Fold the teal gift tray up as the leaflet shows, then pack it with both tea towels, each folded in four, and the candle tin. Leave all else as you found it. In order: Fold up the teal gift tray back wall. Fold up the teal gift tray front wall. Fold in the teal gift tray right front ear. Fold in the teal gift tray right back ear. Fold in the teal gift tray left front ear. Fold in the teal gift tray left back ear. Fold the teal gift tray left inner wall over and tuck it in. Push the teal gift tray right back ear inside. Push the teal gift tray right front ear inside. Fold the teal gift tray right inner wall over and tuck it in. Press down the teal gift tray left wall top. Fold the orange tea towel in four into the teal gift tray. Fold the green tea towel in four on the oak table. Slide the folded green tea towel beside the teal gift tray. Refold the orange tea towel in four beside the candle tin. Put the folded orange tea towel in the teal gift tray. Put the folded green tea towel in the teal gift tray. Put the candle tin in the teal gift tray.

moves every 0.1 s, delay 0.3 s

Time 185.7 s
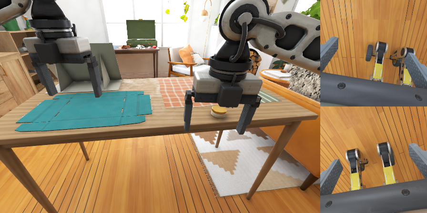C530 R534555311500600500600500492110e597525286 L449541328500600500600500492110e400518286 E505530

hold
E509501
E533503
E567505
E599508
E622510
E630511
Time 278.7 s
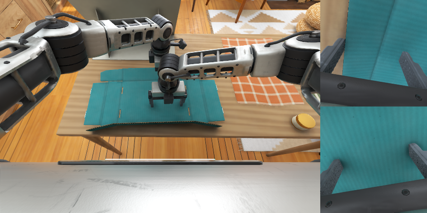C563 R509631315500600499600500504110e576553301 L503625351500600498504498400091e453549305 E500563

L502498491
L502498490
L502498490
L501498490
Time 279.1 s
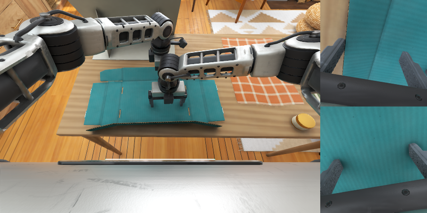C563 R509631315500600499600500504110e576553301 L503623350500600498504498400090e452548305 E500563

L502498490
L502498490
L502500491497500500497
hold
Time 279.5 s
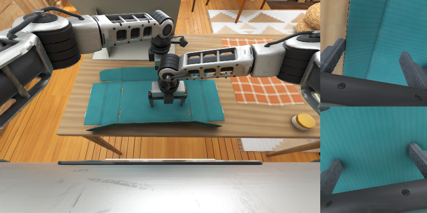C563 R509631315500600499600500504110e576553301 L503621349500600498504498400090e450546306 E500563

L501504494497501500497
hold
L501505494496500500497
hold
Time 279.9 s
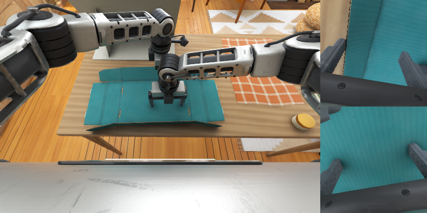C563 R509631316500600499600500504110e576553301 L503620348500600498504498400088e449546306 E500563

L501505494497500500497
hold
L501505494496501500497
hold
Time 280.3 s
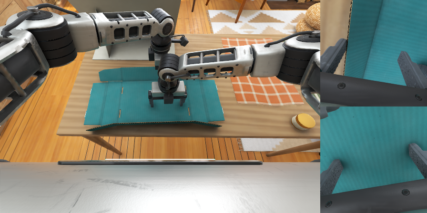C563 R509631316500600500600500504110e576553301 L503619348500600498504498400086e449546306 E500563

L502506494496500500497
hold
L501506493496501500497
hold
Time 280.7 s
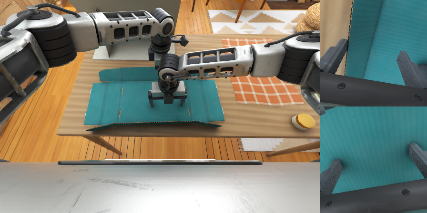C563 R509631316500600500600500504110e576553301 L503619348500600498504498400083e448545306 E500563

hold
hold
hold
hold
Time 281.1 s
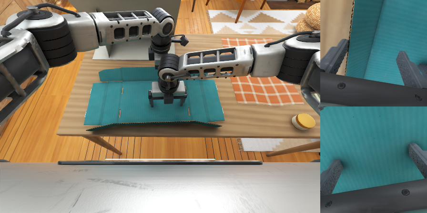C563 R509631316500600500600500504110e576553301 L503619348500600498504498400080e449545306 E500563

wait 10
L502506493496500499497
hold
L502506493496500500497
hold
L501507493496501500497
hold
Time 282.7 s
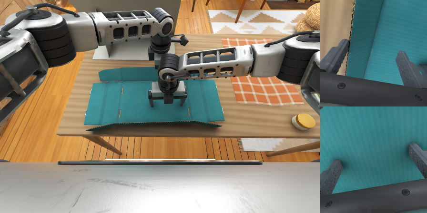C563 R509631316500600500600500504110e576553301 L503619348500600498504498400079e448545306 E500563

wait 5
L502506493
hold
L501505492496500500497
hold
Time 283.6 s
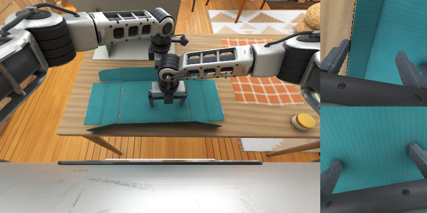C563 R509631316500600500600500504110e576553301 L503619348500600499504499400076e448545306 E500563

hold
L501506493495501500497
L501505493
L502505493496500499497
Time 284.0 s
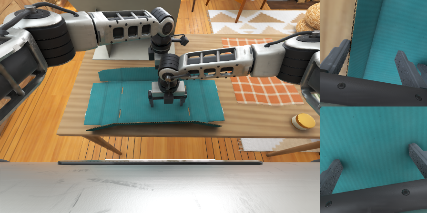C563 R509631316500600500600500504110e576553301 L503619348500600499504499400075e448545306 E500563

hold
L501505494497501500497
hold
L501505495497500500497
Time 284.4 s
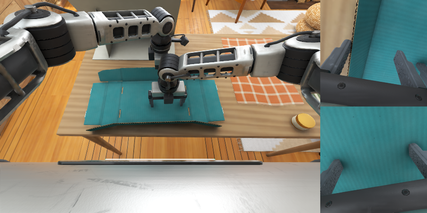C563 R509631316500600500600500504110e576553301 L503618347500600498504498400072e448545306 E500563

hold
L501505495497500500497
hold
L501504495497501500497
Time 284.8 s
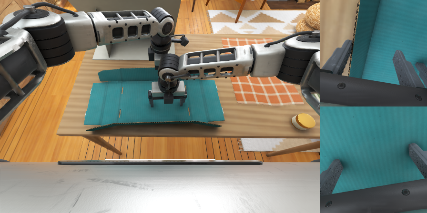C563 R509631316500600500600500504110e576553301 L503618347500600498504498400068e447545306 E500563

hold
L501505496497500500497
hold
L501504496498500500497
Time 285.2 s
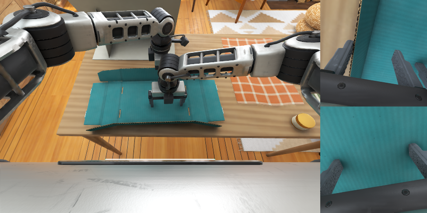C563 R509631316500600500600500504110e576553301 L503618346500600497504497400064e447545306 E500563

L501504497
L501504497498500499497
hold
L501504498497501500497
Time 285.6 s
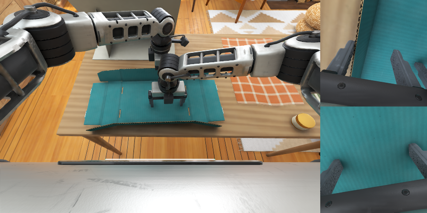C563 R509631316500600500600500504110e576553301 L503618346500600497504497400060e447545306 E500563

L501504500
L501504502497501500540
L501503503498501499540
L498502503498501499540
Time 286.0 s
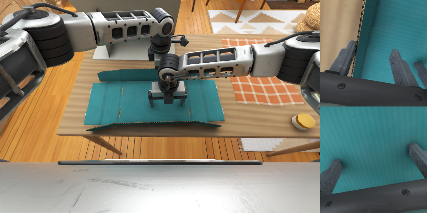C563 R509631316500600500600500504110e576553301 L503619346500600496504496400056e448545306 E500563

L491501503499500500515
L481503503e484496501
L472504504
L468504504
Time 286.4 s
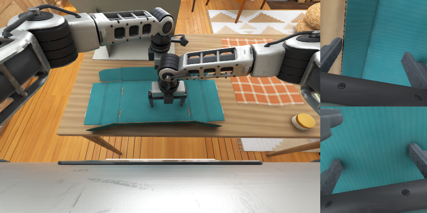C563 R509631316500600500600500504110e576553301 L503619347500600494503494400105e449546306 E500563

L466504504
L466504504
L467504504
L471504503
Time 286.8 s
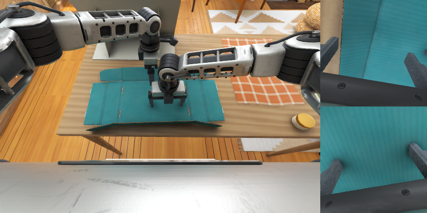C563 R509630316500600500600500504110e576553302 L492620348500600494503494400110e440545306 E500563

L477504503
L486503503
L494503502
hold
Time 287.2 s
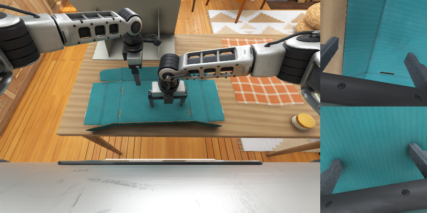C563 R509630316500600500600500504110e576553302 L478621349500600494503494400110e429545304 E500563

hold
hold
hold
hold
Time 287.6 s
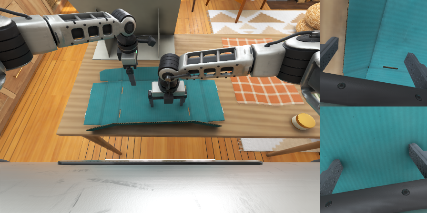C563 R509630316500600500600500504110e576553302 L475621349500600494503494400110e426545303 E500563

L500503503
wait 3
L498508500503500500500
L497514499506500500500e491501497
L497513497504500500500
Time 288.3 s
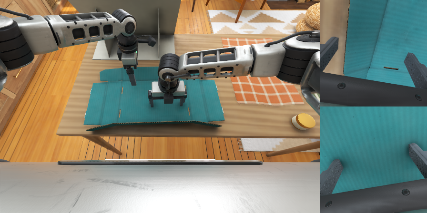C563 R509630316500600500600500504110e576553302 L475621349500600494503494400110e427545304 E500563

L499507498
L500502497
L500499497
L500496496
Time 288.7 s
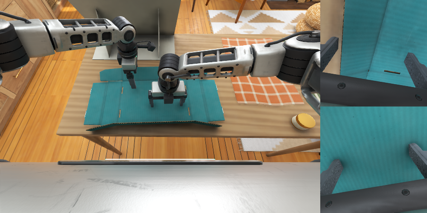C563 R509630316500600500600500504110e576553302 L474625348500600500503500400110e424546303 E500563

L500494495
L500494493
L500494493
L500495491
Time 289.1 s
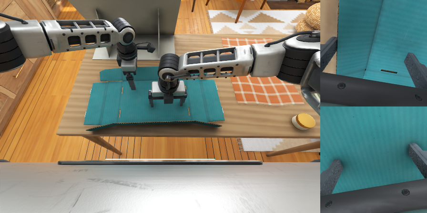C563 R509630316500600500600500504110e576553301 L474624346500600500503500400110e422545302 E500563

L500496490
L500496489
L500497487
L500497485
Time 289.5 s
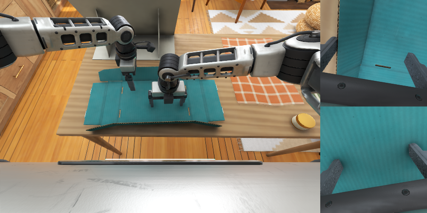C563 R509630316500600500600500504110e576553301 L474621343500600500503500400110e420543301 E500563

L500498484
L500500484
L500502485
L500503485e495497498
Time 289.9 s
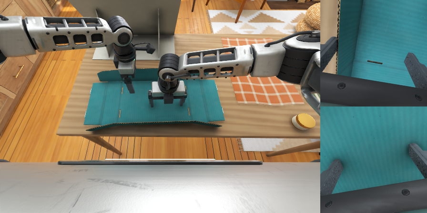C563 R509630316500600500600500504110e576553301 L474618338500600501503501400110e416542300 E500563

L500505486
L500506487
L500508488
L500508489
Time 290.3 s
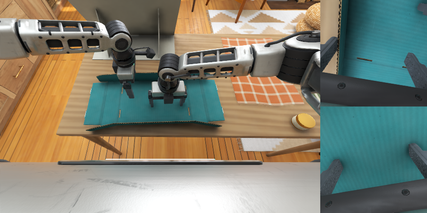C563 R509631316500600500600500504110e576553301 L475618331500600501503501400110e413541299 E500563

L500508491
L500507495
hold
hold
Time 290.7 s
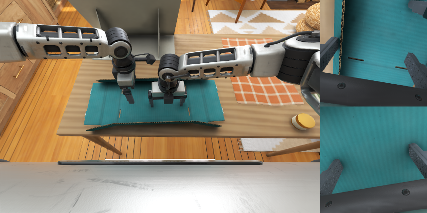C563 R509631316500600500600500504110e576553301 L475619327500600501503501400110e412542298 E500563

L500501504
L500498510
L499497515
L499498516
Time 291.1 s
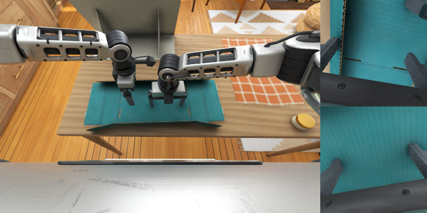C563 R509631316500600500600500504110e576553302 L475620326500600501503501400110e412543298 E500563

L499500517
L499503518
L499505519
L499507519
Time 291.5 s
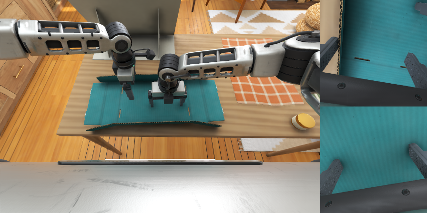C563 R509631316500600500600500504110e576553302 L475618332500600500503500400110e413542299 E500563

L500505513
L500503506
hold
hold
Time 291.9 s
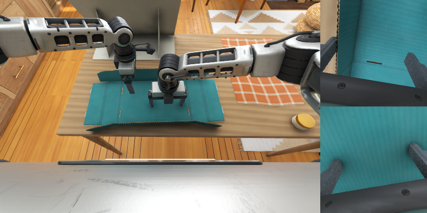C563 R509631316500600500600500504110e576553301 L474619339500600500503500400110e417543301 E500563

L500498491
L500496481
L500499478
L501503480e493498497
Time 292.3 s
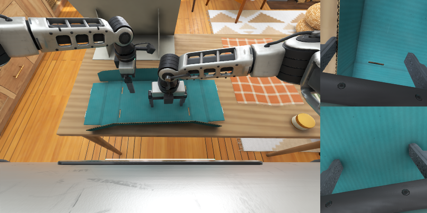C563 R509631316500600500600500504110e576553301 L474619339500600500503500400110e418543301 E500563

L501506482
L501508484
L500509487
L500508490
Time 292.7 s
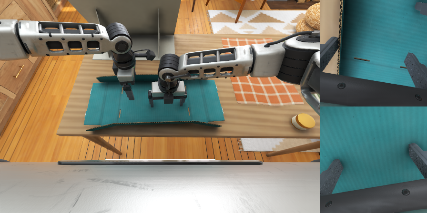C563 R509631316500600500600500504110e576553301 L475619330500600501503501400110e414542299 E500563

L500506494
hold
hold
hold
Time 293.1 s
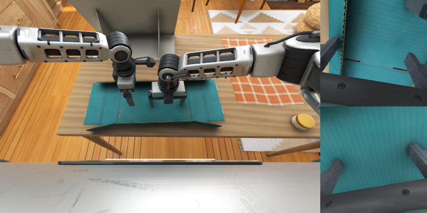C563 R509631316500600500600500504110e576553301 L475621325500600501503501400110e412543298 E500563

L500504499
L500505498
L500505497
L500505497
L500506497
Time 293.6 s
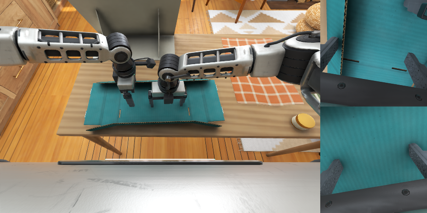C563 R509631316500600500600500504110e576553301 L475621325500600501503501400110e412543298 E500563

L500506497
L500501502499500500500
hold
L500501501
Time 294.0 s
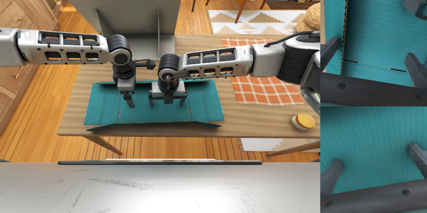C563 R509631316500600500600500504110e576553302 L475622324500600502503502400110e412544298 E500563

hold
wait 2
L499499503496501500500
L498494508
L498493515497500500500
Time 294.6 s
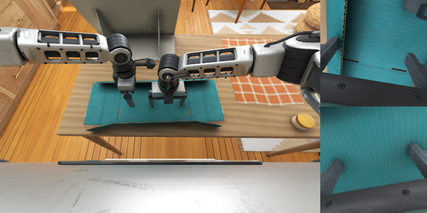C563 R509631316500600500600500504110e576553301 L475621325500600502503502400110e412543298 E500563

L499495519
L499499522
L498501522499500500496
L495498518
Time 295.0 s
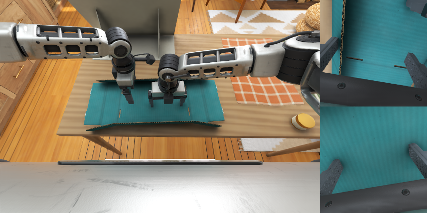C563 R509631316500600500600500504110e576553302 L474619328500600499503499400110e413542299 E500563

L491493514500500500491
L486486516
L481484518500500500469
L476489519
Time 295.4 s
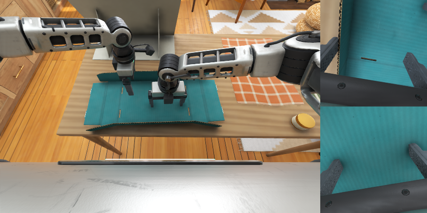C563 R509631316500600500600500504110e576553301 L473618335500600498503498400106e415542300 E500563

L472496519500500500466
L470500519
L470502520499500500477e493496496
L470503520
